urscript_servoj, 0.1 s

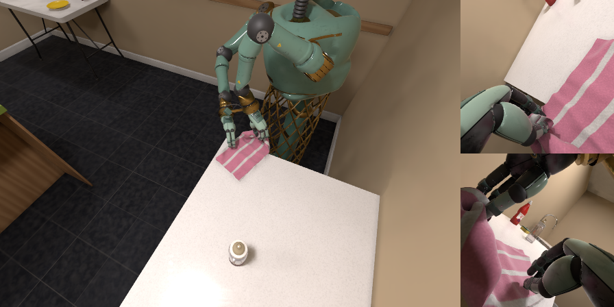R joints 57 5 81 75 10 3 -121, 357 183 26, 5 56 -83, 33 77 54, 3, tips 13 31 105, 18 48 105, 3 47 105. L joints 128 -10 14 123 -42 -45 170, 254 200 58, -10 -4 -99, 41 -91 -1, 2, tips 14 -36 102, 18 -51 105, 4 -50 104. Torso joints 794. Camera 539 676 714, -19 -54 -82, -94 33 0
servoj([0.9997, 0.0893, 1.4205, 1.3172, 0.1731, 0.0526, -2.1076]) # right
rq_move(245) # right
set_thumb([0.013, 0.031, 0.105]) # right
set_index([0.018, 0.048, 0.105]) # right
set_middle([0.003, 0.047, 0.105]) # right
servoj([2.2410, -0.1734, 0.2402, 2.1436, -0.7352, -0.7779, 2.9708]) # left
rq_move(248) # left
set_thumb([0.014, -0.036, 0.102]) # left
set_index([0.018, -0.051, 0.105]) # left
set_middle([0.004, -0.050, 0.104]) # left
set_torso([0.794])

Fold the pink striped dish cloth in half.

servoj([0.9940, 0.0884, 1.4222, 1.3135, 0.1698, 0.0504, -2.1099]) # right
rq_move(255) # left
set_thumb([0.015, -0.047, 0.097]) # left
set_index([0.017, -0.039, 0.101]) # left
set_middle([0.004, -0.045, 0.102]) # left
